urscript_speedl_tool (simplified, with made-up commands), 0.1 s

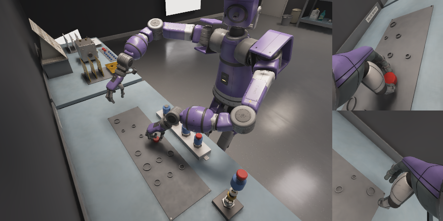R -296 627 851, 1 100 0, -72 1 -69, 50, tips 15 14 124, 24 80 126, 7 79 126, -10 40 66. L -67 756 654, 0 100 0, 98 0 -20, 29, tips 15 -24 124, 24 -67 126, 6 -69 125, -10 -41 61. Base. Camera 789, -1 65 76, 100 2 0

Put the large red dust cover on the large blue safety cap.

right: speedl(in_tool([0.000, 0.000, 0.000, 0.00, 0.00, 0.00]), a=5)
right: rq_move(121)
right: set_thumb([0.000, 0.000, 0.000])
right: set_index([0.000, 0.000, 0.000])
right: set_middle([0.000, 0.000, 0.000])
right: set_ring([0.000, 0.000, 0.000])
left: speedl(in_tool([0.182, 0.013, -0.126, 0.01, 0.00, 0.07]), a=5)
left: rq_move(217)
left: set_thumb([0.000, 0.000, 0.000])
left: set_index([0.000, 0.000, 0.000])
left: set_middle([0.000, 0.000, 0.000])
left: set_ring([0.000, -0.005, -0.019])
set_base([0.000, 0.000, 0.00])
